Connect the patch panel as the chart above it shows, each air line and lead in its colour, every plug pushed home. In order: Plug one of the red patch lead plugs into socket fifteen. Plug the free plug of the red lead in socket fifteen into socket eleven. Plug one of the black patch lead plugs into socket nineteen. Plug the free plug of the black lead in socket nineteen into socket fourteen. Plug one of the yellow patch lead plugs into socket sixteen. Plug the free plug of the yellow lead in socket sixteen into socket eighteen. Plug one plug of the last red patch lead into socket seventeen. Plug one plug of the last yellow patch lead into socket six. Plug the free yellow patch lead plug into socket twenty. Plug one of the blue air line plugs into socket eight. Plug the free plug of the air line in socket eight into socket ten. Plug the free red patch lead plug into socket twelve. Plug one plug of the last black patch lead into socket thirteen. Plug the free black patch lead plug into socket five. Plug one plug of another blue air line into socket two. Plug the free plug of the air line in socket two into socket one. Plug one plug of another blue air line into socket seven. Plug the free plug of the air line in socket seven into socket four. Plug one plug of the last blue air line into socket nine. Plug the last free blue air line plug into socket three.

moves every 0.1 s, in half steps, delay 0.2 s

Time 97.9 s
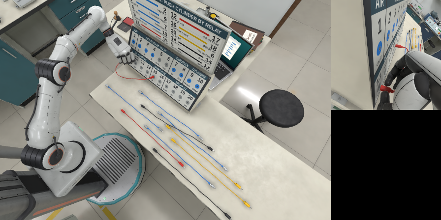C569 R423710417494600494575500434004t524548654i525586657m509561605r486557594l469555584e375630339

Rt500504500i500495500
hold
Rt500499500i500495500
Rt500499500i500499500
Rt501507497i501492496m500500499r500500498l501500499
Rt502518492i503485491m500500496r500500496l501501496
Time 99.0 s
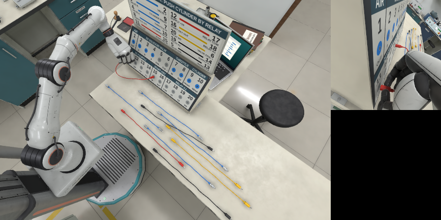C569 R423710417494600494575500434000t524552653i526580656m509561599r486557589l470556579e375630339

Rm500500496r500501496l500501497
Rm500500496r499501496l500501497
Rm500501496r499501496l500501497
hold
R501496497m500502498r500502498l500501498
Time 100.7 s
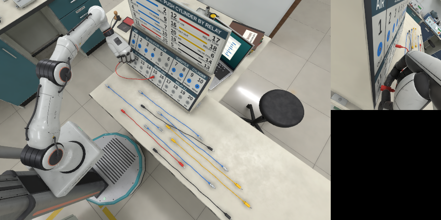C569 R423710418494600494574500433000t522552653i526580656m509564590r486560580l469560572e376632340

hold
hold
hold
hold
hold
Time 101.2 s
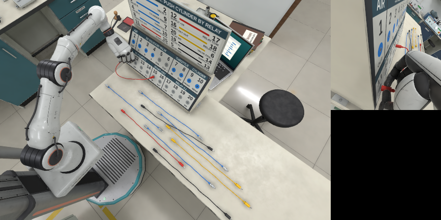C569 R424710418495600494574500433000t521552653i526580655m509564590r486560580l469560572e376632340

R505504502
R505506502
hold
R504506500
hold
R504508500
hold
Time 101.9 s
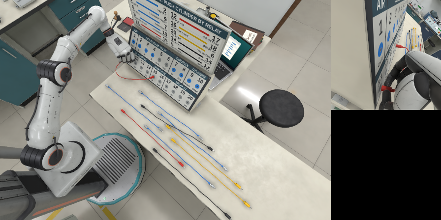C569 R424710418495600494574500433000t521552653i526580655m509564590r486560580l469560572e376632340

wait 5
R504508500
hold
hold
hold
hold
R503508503
hold
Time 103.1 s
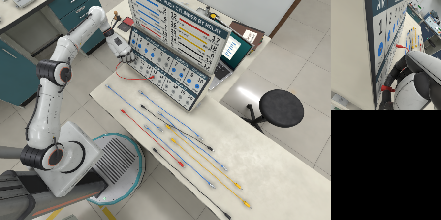C569 R424711418495600495574500433000t521552653i526580655m509564590r486560580l469560572e376632340

hold
R500504500
hold
R498504501
hold
hold
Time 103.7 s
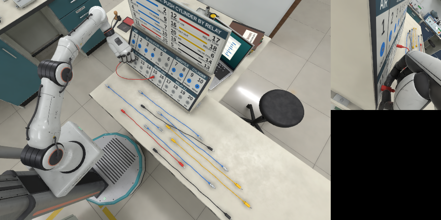C569 R424711418495600494574500433000t522552653i526580655m509564590r486560580l469560572e376633341

R500504500
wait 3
R497502499
R499502496
R499500496
R498500494
hold
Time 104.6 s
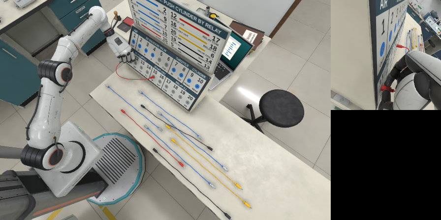C569 R424711418495600494574500433000t522552654i526580655m509564590r486560580l469560572e376632340

R496500495
hold
hold
hold
hold
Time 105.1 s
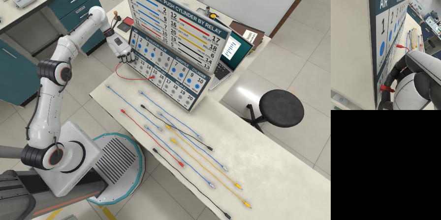C569 R424711418494600494575500433000t523552654i526580655m509564590r486560580l469560572e376632340

R500498496
hold
Rt504523488i504480489m500500499r499501499
R499498496
Rt502514493i502487494r500501500
Rt500502499i500497499m500500501r501500500
Rt500499500i500500499
Rt500499500i500501500r500499500
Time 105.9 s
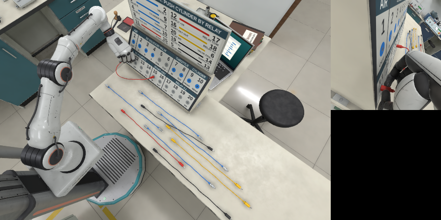C569 R424711418494600494575500433000t523551654i526580656m509564589r486561580l469560572e376632340

Rt500499499i500502499
Rt500498499i500502499
Rt500496500i499506500m500499504r500499502l501498503
Rt501495500i499506501m500498509r500499505l500498504
Rt501498501m500498511r500499505l501497508
Ri500501501m500500509r500498509l500499506
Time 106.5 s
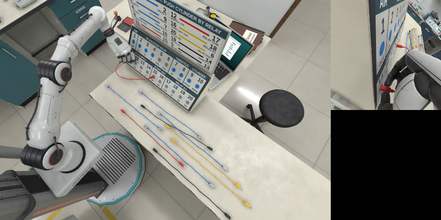C569 R424711418494600494575500434006t523546654i525586655m509563592r486559581l469558573e376632340

Rt501501501i500500501m500500503
Rt501500500m500500503r499499506l500500502
Rm499500503l500500502
Rr500500502l500500502
Rr500500502l501500502
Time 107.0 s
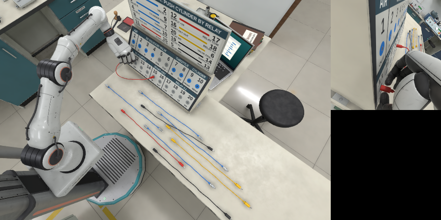C569 R424711418494600494575500434008t524545655i525588657m509561603r486557592l469556581e376632340

R502492499r500500501
R503478501m500500501l501499502
R502464499
R497450493
R493442481
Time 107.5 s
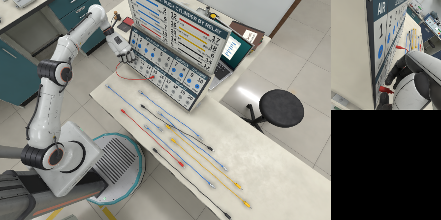C569 R424707418494600494575500434009t524545655i525588657m509561605r486557594l470556584e376632340

R492442469501504497500
R499450458503506497500
R507460450505510496500
R515466443504512494500
R518470440503512492500
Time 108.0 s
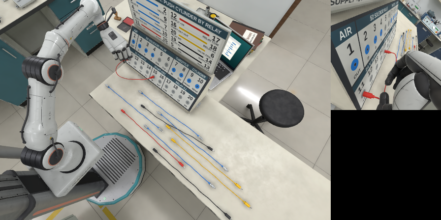C569 R423694410496600497572501430009t524545655i525588657m509561605r486557594l470555584e374616332

R516472442504512494500
R518474442504514494500
R518476440504514494500
R518476440505514492500
R518476446503512492500
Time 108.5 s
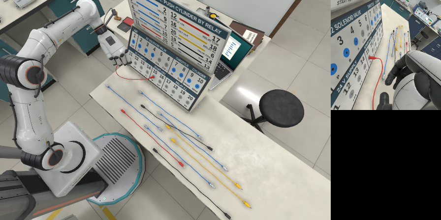C569 R428687395503600503563501422009t524545655i525588657m509561605r486557594l470555584e374601318

R514482458502510495500
R507490474
hold
hold
R501498497
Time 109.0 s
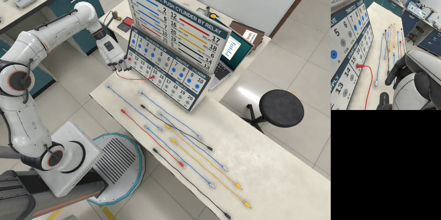C569 R431683386507600506557501418009t524545655i525588657m509561605r486557594l470555584e373595311

hold
B500498500
B500489500
B500475500
B500460500
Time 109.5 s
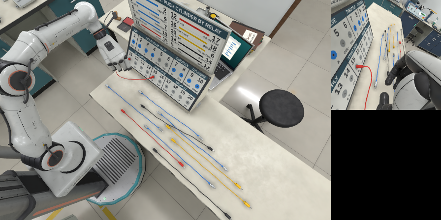C569 R432683385507600505557500418009t524545655i525588657m509561605r486557594l470555584e374596310

B500450500
B500445500
B500443500
B500446500
B500453500
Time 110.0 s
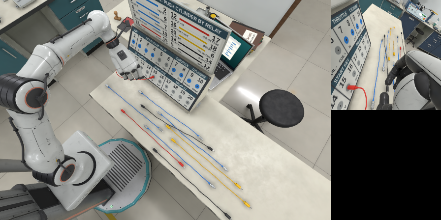C569 R451683370507600505557500418009t524545655i525588657m509561605r486557594l470555584e390596297

B500464500
B500477500
hold
hold
R499498498 B500500500
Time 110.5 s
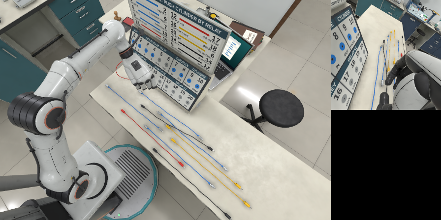C569 R466683356507600505557501418009t524545655i525588657m509561605r486557594l470555584e408596282

R513500484501506497500t500501500i500499500
R528504468501512497500
R539508457500518496500
R547510450502522493500
R552508446502524493500
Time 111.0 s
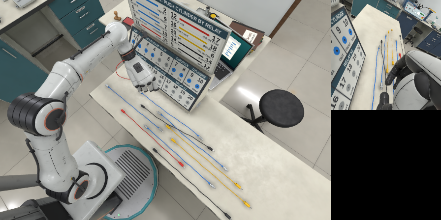C569 R471684351509599505550499414008t524546655i525588657m509561605r486557594l470555584e410595280

R551506444502524493500
R550506446502522493500
R552508446502522493500
R552508446500524494500
R550508446499524492500
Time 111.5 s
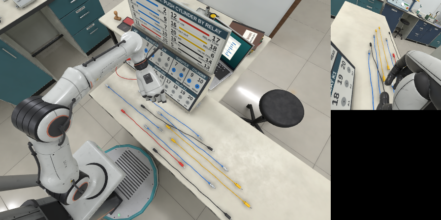C569 R486687337517599504531499405008t524546655i525588657m509561605r486557594l470555584e415594276

R550510446499522492500
R550510446502524493500
R550512446502524493500
R548512447499522492500
R549514449499522492500
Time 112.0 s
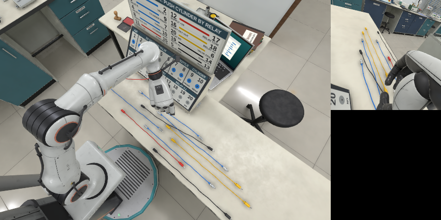C569 R499689324523597501510499401007t524546654i525588657m509561605r486557594l470555584e420595275

R553514448499524492500
R553512448500522494500
R551514448500522494500
R548516447499522492500
R547518450499522492500
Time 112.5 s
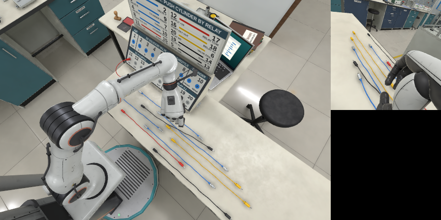C569 R515694308529596494486498401007t524546654i525588657m509561605r486557594l470555584e430599273

R549518449499522492500
R547520450499520492500
R548522452499520492500
R546524452497520493500
R548528452497520493500
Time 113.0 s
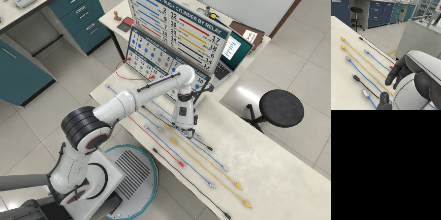C569 R528700294534593487466499406007t524546654i525588657m509561605r486557594l470555584e440605272

R549528453497520493500
R547530454497520493500
R545532455497518493500
R545538455497516493500
R541542461500514494500
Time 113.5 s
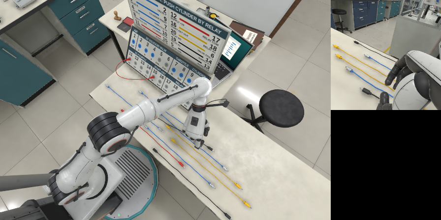C569 R542708280536591477448499415007t524546654i525588657m509561605r486557594l470555584e452615272

R533552470500510494500
R524558478499506496500
R513552489
R504532494
R499514498
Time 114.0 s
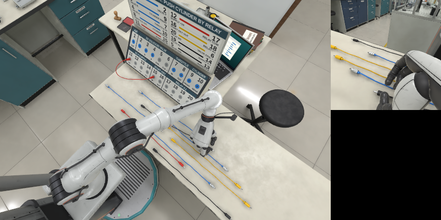C569 R550721273536589473440499420007t524546654i525588657m509561605r486557594l470555584e460626271

hold
hold
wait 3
R496498501
hold
hold
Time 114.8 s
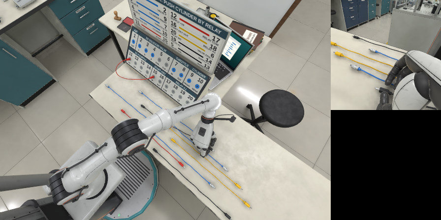C569 R550725272537589473441500419007t524546654i525588657m509561605r486557594l470555584e461628272

hold
R499500498i500498499
R500502496502498499500t501505498i501494497m500501498r500501497l500500498
R502502495t500501499i500498499m500501500r500501500l501500500
R501502497t501506498i501494498m500500497r500500498l500500498
R500506500500498500500t500500501i500500501m500500501r500500501l500500501
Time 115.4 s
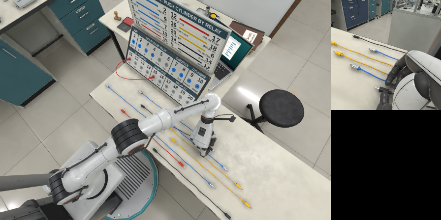C569 R550725272537589474442500419004t525548654i526585655m509562604r486557592l470556583e461628271

R499506498t500504499i500496499m500500498r500500498l500500498
R499504498t499497502i499503502m500500503r500500502l500500502
R497502499t499497501
hold
hold
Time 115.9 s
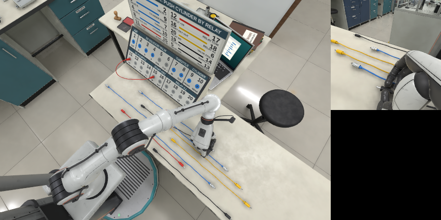C569 R551727272537589474442500418002t525550654i525584656m509561604r486557593l469555584e461628271

Rl501500500
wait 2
R499500498
hold
R497500499
R498500501
R498502501
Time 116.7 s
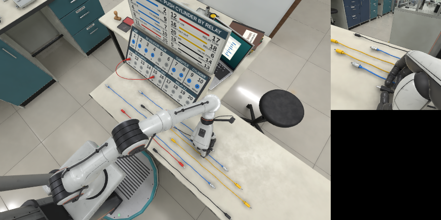C569 R551727272537589474442500418005t524547654i525586657m509561606r486557594l470555585e461628271

hold
hold
Rt500503500i500497500
Rt500505500i500495500
hold
R499502498t500503500i501495500
